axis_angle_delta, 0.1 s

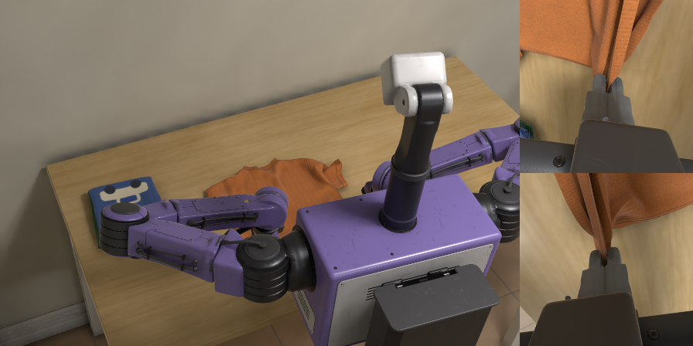R 380 -146 86, 33 0 -95, 95 0 33, 4. L 380 146 85, 33 0 -94, -94 0 -33, 3. Base. Camera -710 537 1466, 67 -24 -70, -31 -95 3

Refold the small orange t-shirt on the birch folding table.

right position: -2.3 -0.1 -2.3; rotation: -0.09 1.00 0.00 2.9; gripper: 0.6
left position: -2.3 0.1 -2.3; rotation: 0.10 0.99 0.01 3.0; gripper: 0.0
base: 0.0 0.0 0.0
